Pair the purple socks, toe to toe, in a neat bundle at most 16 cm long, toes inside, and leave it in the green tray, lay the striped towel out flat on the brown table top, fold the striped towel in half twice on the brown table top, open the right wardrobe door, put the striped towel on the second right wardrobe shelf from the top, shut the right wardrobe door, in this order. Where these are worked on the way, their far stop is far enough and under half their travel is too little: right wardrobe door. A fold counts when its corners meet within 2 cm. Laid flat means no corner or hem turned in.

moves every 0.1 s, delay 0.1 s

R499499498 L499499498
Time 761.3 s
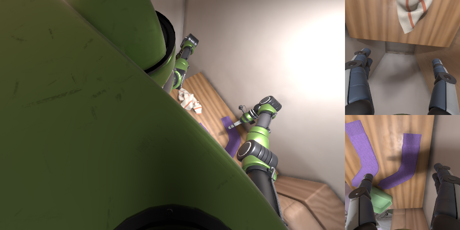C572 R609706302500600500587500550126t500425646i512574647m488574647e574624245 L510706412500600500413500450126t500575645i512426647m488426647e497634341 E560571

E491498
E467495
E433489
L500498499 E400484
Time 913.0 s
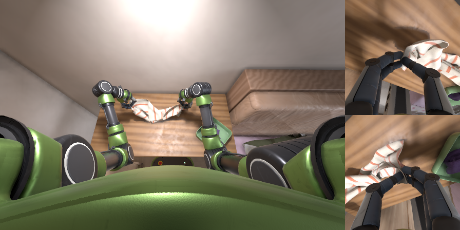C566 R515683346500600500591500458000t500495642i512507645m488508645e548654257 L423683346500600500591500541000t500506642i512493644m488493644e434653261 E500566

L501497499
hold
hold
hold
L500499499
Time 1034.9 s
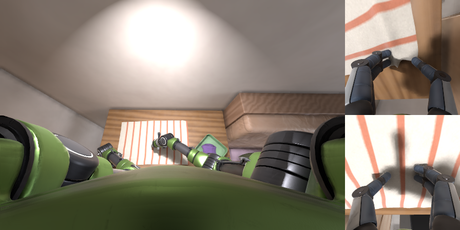C566 R469757290500600500600500508048t500466645i512532646m488532646e545655248 L386756264505599511462512408043t500528645i512468647m488468647e453653236 E500566

Lt500508502
Lt500509502
Lt500510502
Lt500510501
Lt500511501
Lt500511501
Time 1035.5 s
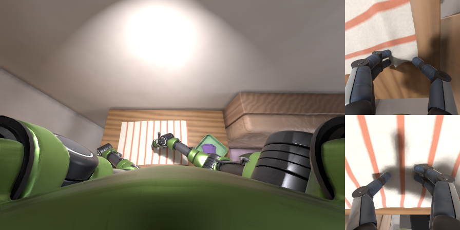C566 R469756290500600500600500508048t500466645i512532646m488532646e545655248 L386756264505599511462512408045t500531645i512468647m488468647e453654236 E500566

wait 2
R501490500 L501498498t500509501
R503480502 L502493498
R506472504501496500500 L503486499
R510470507501491500500t500501500 L504480502t500499500
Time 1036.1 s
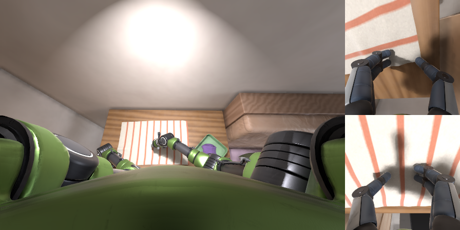C566 R469754290500600499600500508048t500466645i512532646m488532646e547655247 L386755263505599511462512408053t500539646i512468647m488468647e454653236 E500566

R518471510502485500500t500504499i500498500m500498500 L505476506501498500500t500496500
R525473512502479499500t500502500i500499501m500499501 L505474510501496501500t500495499i500501500m500501500
R532476514503476499500t500503499i500498500m500498500 L506474516501495501500t500495499
R536479515503474499500t500499500i500501500m500501500 L507476521501494501500t500494500
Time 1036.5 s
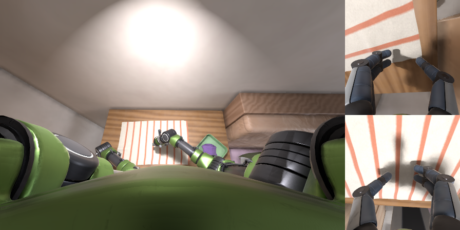C566 R474745293500600501598500521045t500469645i512531646m488531646e551655244 L387748265504599512464513408052t500537646i512468647m488468647e457653234 E500566

R540483515503474499500i500499500m500499500 L508479528501494501500t500495499i500504499m500504499
R543486514503474499500t500499500 L507481532502493501500t500497500i500501500m500501500
R543490514503474499500t500504500i500497500m500497500 L507483535502493501500t500497499i500503499m500503499
R543492514503474499500t500501500i500499500m500499500 L507486535502493501500t500500501i500500501m500500501
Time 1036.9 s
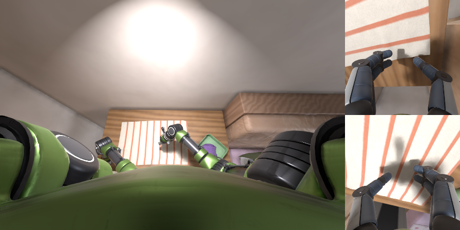C566 R486739298500600505588498547045t500468645i512531646m488530646e553655241 L389741273502599513470513406044t500532645i512471646m488471646e456653231 E500566

R542495514503474498500t500503500i500497500m500498500 L508489533501494500500t500499500
R542496513502474497500t500500501i500499500m500499500 L507492532501494500500i500500501m500500501
R541497513502474496500t500499500m500500501 L507494531500493499500
R540497513502474496500t500499500m500501500 L506495531500493499500i500500499m500501499
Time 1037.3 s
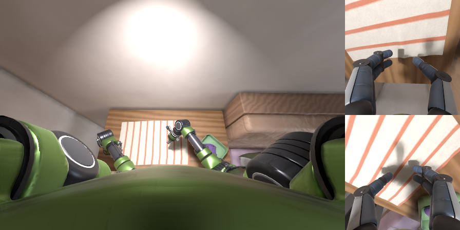C566 R499737303499600508571495570040t500471645i512528646m488529646e553655239 L391738284500599515476514404043t500531645i512471647m488470647e451653232 E500566

R541497513502474496500m500501500 L506494532500493498500
R542496512502474496500m500499499 L507494533500494498500t500499500i500500499
R542496511503474496500m500499500 L506495534501494498500
R541497510503474496500 L505497534501494499500t500500501
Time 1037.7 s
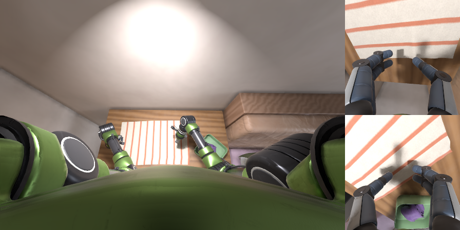C566 R511736307499599510549491587041t500470645i512528646m488529647e552655240 L393736294500599514484514402042t500530645i512471646m488472646e446654237 E500566

R538498509502476497500t500503500i500497500m500497500 L504498532500494499500t500497500i500503500m500503500
R536499509502478497500t500499500i500500501m500499500 L503498530500494499500t500499500i500499500m500499500
R530499508502482497500t500501500i500500501 L502498524500495499500i500500501m500500501
R524499507502486497500i500501500m500501500 L502499518500496499500t500501500m500499500
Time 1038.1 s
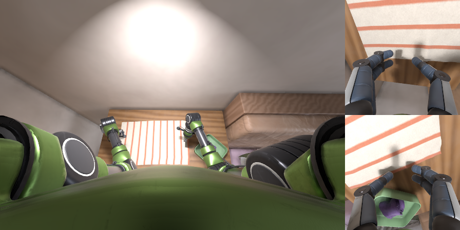C566 R523735310499599513524488596039t500471645i512527647m488527647e552655240 L395735304500599514490514402039t500528646i512472646m488473646e441655243 E500566

R515499504501491498500 L502499511
Li500501500
R504500500
hold
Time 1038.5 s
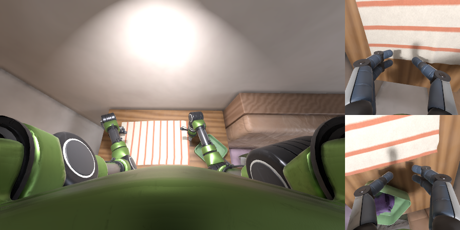C566 R529735312499599514512486598039t500471645i512528647m488528647e551655240 L395735309500599514494514401040t500529645i512471647m488472646e439655247 E500566

hold
hold
B501501500
B507506500
B518514500
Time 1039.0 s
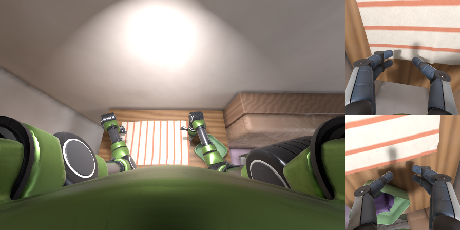C566 R530735312499599514511486598040t500471645i512528647m488528647e551655241 L395735309500599514494514401040t500529645i512472647m488472646e438655247 E500566

B527521500
B527522500
B519515500
L499500500
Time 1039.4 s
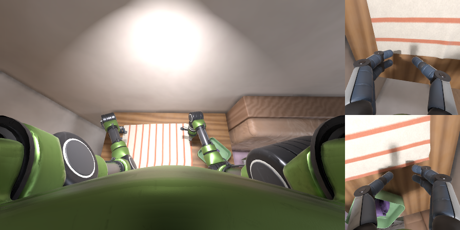C566 R529735312499599514511486598040t500471645i512528647m488528647e551655241 L395735309500599515494515401040t500529645i512472647m488472646e438655247 E500566

hold
hold
hold
hold
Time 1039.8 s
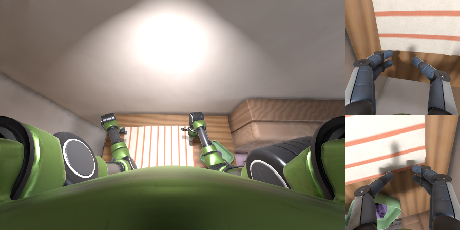C566 R530735311500599514511486598040t500471645i512528647m488528647e552655239 L396735308500599514494514401040t500529645i512472647m488472646e439655245 E500566

hold
hold
hold
hold
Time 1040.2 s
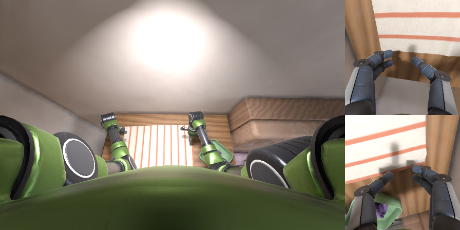C566 R530735312500599514511486598040t500471645i512528647m488528647e552655240 L395735309500599514494514401040t500529645i512472647m488472646e439655247 E500566

hold
hold
hold
hold
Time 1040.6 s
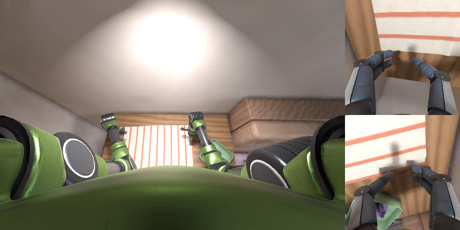C566 R530735312500599514511486598040t500471645i512528647m488528647e551655241 L395735309500599514494514401040t500529645i512472647m488472646e438655247 E500566

hold
L500500499
hold
hold
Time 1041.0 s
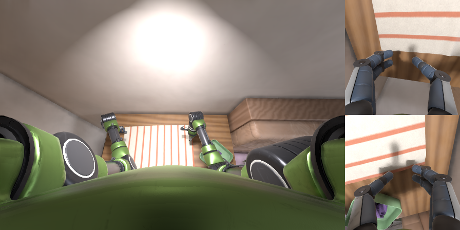C566 R530735312500599514511486598040t500471645i512528647m488528647e551655240 L395735309500599514494514401040t500529645i512472647m488472646e439655247 E500566

hold
hold
hold
hold
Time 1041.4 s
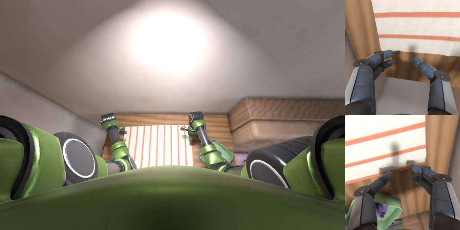C566 R530735312500599514511486598040t500471645i512528647m488528647e551655241 L395735309500599514494514401040t500529645i512472647m488472646e438655247 E500566

hold
hold
hold
R501501503499499500500 L500500504499499500500
R502503509i500499500 L500502510t500499500i500501500
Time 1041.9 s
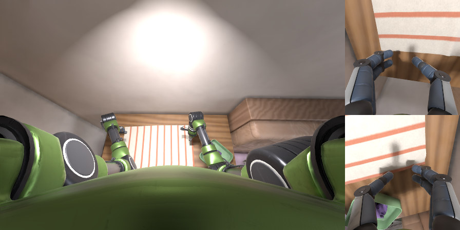C566 R530735312500599514511486598040t500471645i512528647m488528647e551655240 L395735309500599514494514401040t500529645i512472647m488472646e439655247 E500566

R504507517497497500500t500503499i500497499m500497499 L500505519497498500500m500501500
R505511522496496499500t500501500i500498500m500498500 L501509525496497500500m500499500
R505514526495495499500t500503500i500497500m500497500 L500514529495496500500t500496499i500503499m500502500
R503518527495495499500t500500501i500500501m500499501 L500519530495496499500t500498500i500502500
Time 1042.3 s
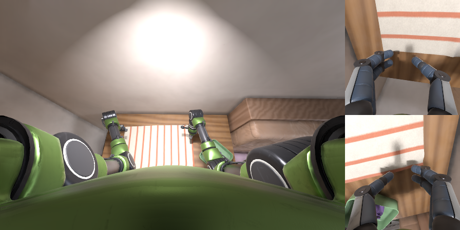C566 R531737316499599511509489599036t500473645i512526646m488526646e550655247 L395737314500599512496512401039t500528645i512473647m488472646e436654252 E500566

R503521524495495499500t500503500i500497500m500498500 L499522526495496499500t500497499i500503499
R503524520495495500500t500500501i500501500m500501500 L500524522495496500500t500501500i500500501
R503526515495496500500 L500525516495497500500i500499500
R503526511495497500500t500499500i500501500m500501500 L500525512495497500500t500501500i500500501
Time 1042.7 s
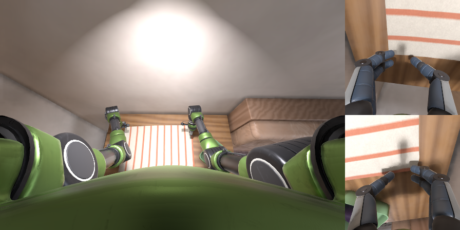C566 R532744323500600505503495600033t500474645i512525647m488525647e547653260 L395744322500600506500506400034t500526645i512475646m488474646e430652265 E500566

R502524507496498500500 L500522508t500500501i500500499
R501519504497499500500 L501518504497499500500i500501500
R501512502 L501511501
L501506499m500501500
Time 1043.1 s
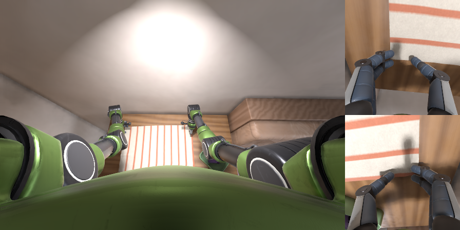C566 R532752326500600500501500600035t500473645i512526647m488526647e546651271 L395751325500600501503501400035t500527646i512475646m488474646e425648276 E500566

hold
hold
hold
hold
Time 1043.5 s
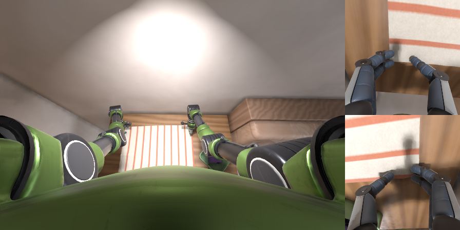C566 R532753327500600500501500600035t500473645i512526647m488526647e545650273 L395753325500600500503500400035t500527646i512475647m488474646e424646279 E500566

R500502500 L500501500
R499504501 L501503500
R499505501 L501505499
R499506501 L501505499
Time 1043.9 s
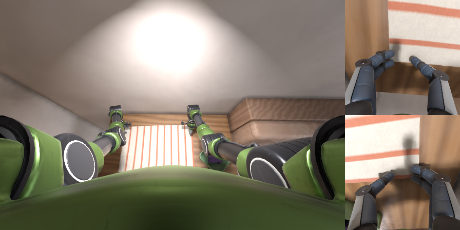C566 R532754327500600500501500600035t500473645i512526647m488526647e545650274 L395753325500600500503500400035t500527646i512475647m488475646e423646280 E500566

hold
L501502498
hold
hold
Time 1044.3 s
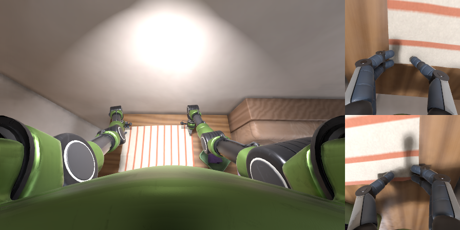C566 R532756327500600500501500600035t500473645i512526647m488526647e545649276 L395755325500600500503500400035t500527646i512475647m488475646e423645281 E500566

hold
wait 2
R501500500
R501501500 L500500499
R501502499 L500501499
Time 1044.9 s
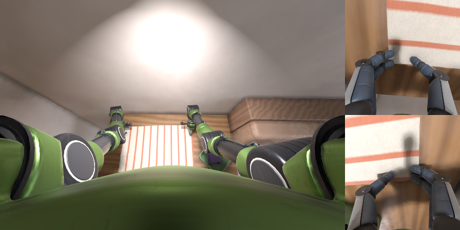C566 R532756328500600500501500600035t500473645i512526647m488526647e545649276 L395755325500600500503500400035t500527646i512475647m488475646e423645281 E500566

R501503499 L500502499
R500503499 L500502499
R500503499 L501502500
L501503499
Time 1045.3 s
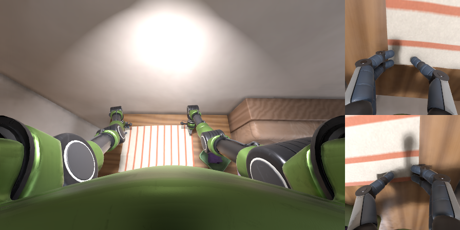C566 R532756328500600500501500600035t500473645i512525646m488526646e545648277 L395756325500600500503500400035t500527646i512475647m488475646e422645282 E500566

L501503500i500499500
hold
hold
hold
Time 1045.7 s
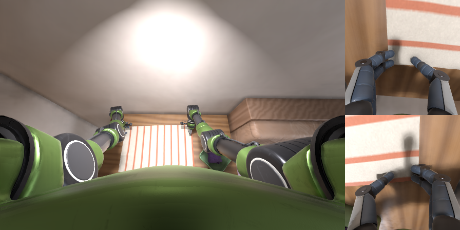C566 R532757328500600500501500600035t500473645i512525646m488526646e544648279 L395756326500600500503500400035t500527646i512475646m488475646e421644285 E500566

Rm500500501
Rt500500501
Lt500499500m500499501
hold
Rt500503500i500498500m500497500 L501502498t500497499i500501500m500501500
R500502497t500510497i500493498m500492498 L501502497t500491498i500506499m500506499
R500502496t500517494i500487496m500486496 L501501496t500483495i500512497m500512497
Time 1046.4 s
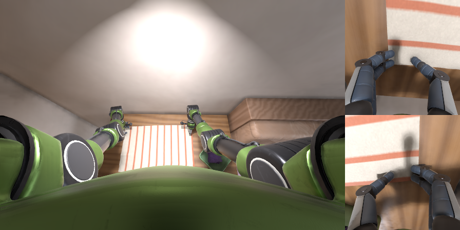C566 R532756328500600500501500600035t500473646i512525646m488525647e544648279 L395756326500600500503500400034t500527645i512476646m488475646e421644285 E500566

R501501495t500523490i500482494m500481493 L501501495t500477491i500518494m500518494
R501500494t500519492i500484495m500484495 L501501494t500480492i500517495m500517495
R501500494t500511496i500489497 L501500494
R501501495t500506499i500493499m500494499 L501499495t500495499i500507499m500506499
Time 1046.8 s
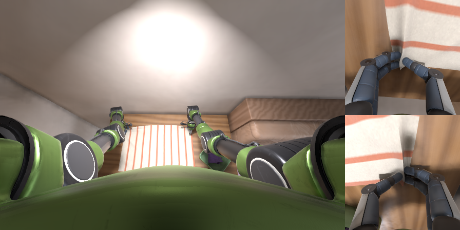C566 R532757327500600500501500600000t500494638i512510642m488508641e545649276 L395757324500600500503500400000t500505638i512491642m488491642e422645282 E500566

R500502495t500503501i500495500m500495500 L501500495t500498501i500504500m500504500
R500503495t500506499i500493499m500493499 L500501496t500496500i500505499m500505499
R500503495 L500503495m500505499
R501504494t500508497i500491497m500491497 L501503495t500492497i500508497m500508497
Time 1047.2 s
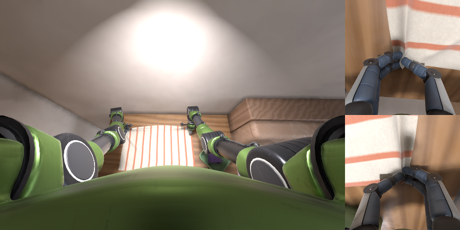C566 R532757326500600500501500600000t500495640i512508643m488508643e545649276 L395757323500600500503500400000t500505640i512492643m488492643e422645281 E500566

R501503494 L501503494
R501503493t500511495i500489496m500489496 L501502494t500490495i500511496m500510496
R501502493t500512494i500488495m500488495 L501502494t500489495i500512496m500511496
L501502494
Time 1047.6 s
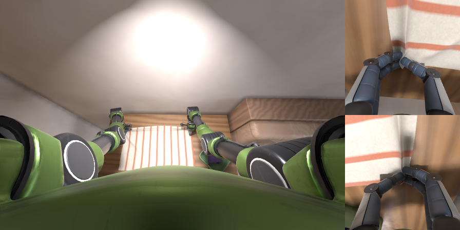C566 R532757325500600500501500600000t500495640i512508643m488508644e545649275 L395757323500600501503501400000t500504640i512492643m488492643e422646281 E500566

Lm500512496
Rm500488495 Lt500488494i500512495
R500502497 L501502497m500512495
hold
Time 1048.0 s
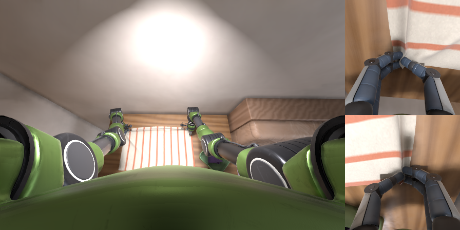C566 R532757325500600500501500600000t500495640i512508643m488507644e545650274 L395757322500600501503501400000t500505640i512493644m488492644e423646279 E500566

hold
R500498497 L502498496
R500494496500500500500 L502493495500500500500
R500487494501500500500 L502486493501500500500
R500480491503499500500i500488495m500488495 L501479492502501500500i500513495m500512495
R501475488504499500500 L500475489504501500500
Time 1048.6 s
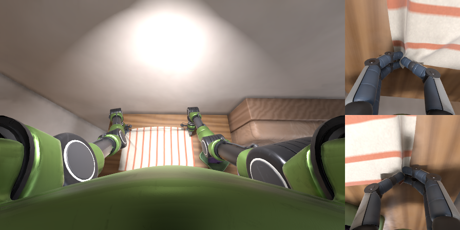C566 R532756323500600500501500600000t500495640i512508644m488507644e545651271 L395756321500600501503501400000t500505641i512493644m488493644e425648275 E500566

R501473486506500500500t500513494 L500473486506500500500t500487494
R502472484507500500500i500488495 L500472482507500500500t500486493
R501473482507500500500 L501473480507500500500i500513494m500512494
R501474480508500500500i500487494m500487494 L501474478508500500500m500513494
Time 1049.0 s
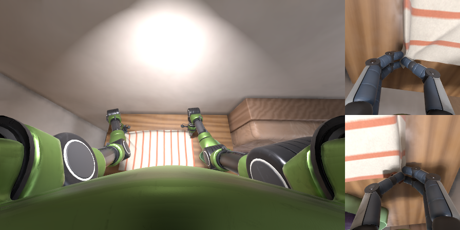C566 R532748320500600506500494600000t500495641i512508644m488507644e547654258 L395748318500600506502506400000t500505641i512493644m488493644e430652264 E500566

R501476477507500500500t500513493 L501476476508500500500
R501478475507500500500 L501479474507500500500
R501480474506500500500 L501481473506500500500
R501480472505500500500 L501481472505500501500
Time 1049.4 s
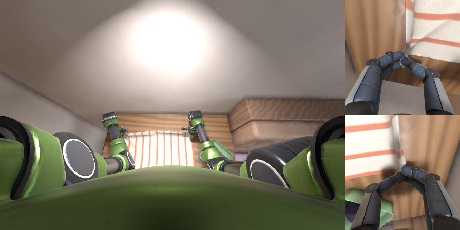C566 R532740314500599513500487599000t500495641i512508644m488507644e550655244 L395740311500599514502514401000t500505641i512493644m488493644e436654251 E500566

R501481470505500500500 L501481471504500501500
R501483468505500500500 L502482471504500500500
R501487467505500500500 L502484470504500500500
R501490467504500500500 L503489469504500500500
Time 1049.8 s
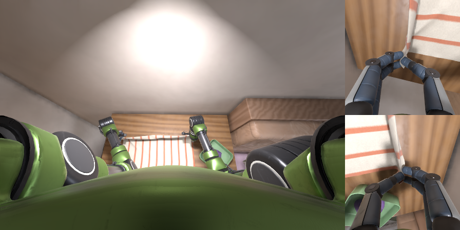C566 R532734306500598519500481598000t500495641i512508644m488507644e554654232 L395734303500598519502519402000t500505641i512493644m488493644e442655241 E500566

R500493467504500500500 L503493468504500500500
R500497467 L502497468
R500500467 L502500468502500500500
R500503466501500501500 L501504468
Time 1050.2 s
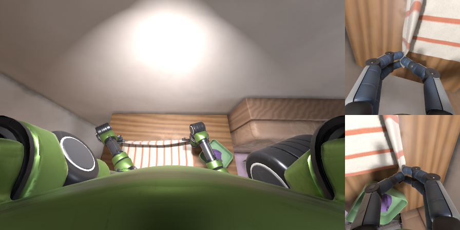C566 R532732296500597523500477597000t500495641i512508644m488507644e558652221 L396732294500597523502523403000t500505641i512493644m488493644e449654234 E500566

R500505466501500501500 L502506467501500501500
R500508466 L502508467
R500510468501500500500 L502509468
R500511470 L501510470
